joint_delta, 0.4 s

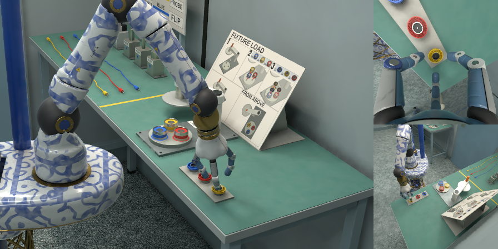R joints -19 24 -32 123 42 32 -7, 487 -32 63, 22 10 -97, 78 -62 11, 54, tips 0 -35 147, 30 17 147, -31 17 147. Torso joints 535. Base. Camera 164 -1487 973, 14 88 -45, 99 -13 4

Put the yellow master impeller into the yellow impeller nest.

R435627452372390624662491t500506500i495497500m505498500 B500500500
